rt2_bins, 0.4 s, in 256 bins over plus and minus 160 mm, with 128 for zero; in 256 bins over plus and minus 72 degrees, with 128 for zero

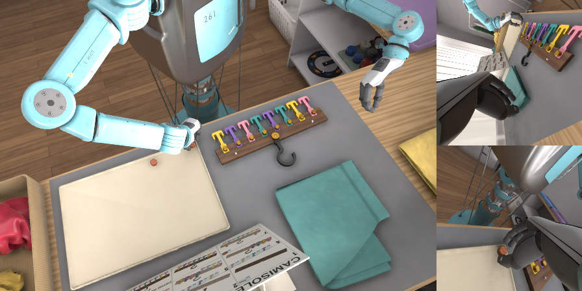R 238 -284 31, 0 0 -100, -29 96 0, 29, tips 15 25 125, 24 69 126, 6 69 125. L 634 96 147, 44 -26 -86, 34 93 -10, 10, tips 15 -34 124, 21 -59 125, 4 -59 125. Base. Camera 651 -587 880, -34 35 -87, 77 63 -5

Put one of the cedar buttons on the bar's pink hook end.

0 130 122 126 128 128 128 179 128 128 128 128 128 128 128 128 128 128 128 128 128 128 128 227 128 128 128 128 128 128 128 128 128 128 128 128
